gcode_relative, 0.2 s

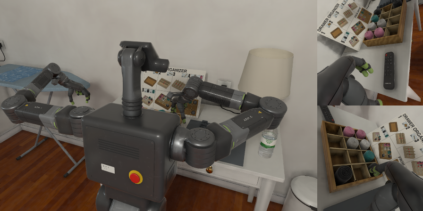R 419 -37 164, 0 0 -100, 71 71 0, 96, tips 15 -12 123, 24 105 124, 7 106 126, -10 40 66, -21 39 59. L 376 545 167, 0 0 -100, -64 77 -1, 61, tips 15 -9 125, 24 -85 126, 6 -85 126, -10 -40 66, -21 -39 60. Camera -473 -321 738, 80 35 -48, 38 -92 -4

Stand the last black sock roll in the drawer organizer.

T1 G91 G1 X4.3 Y-34.7 Z8.0
T2 G91 G1 X0.0 Y0.0 Z0.0 A0.0 B0.0 C0.0 S61.7
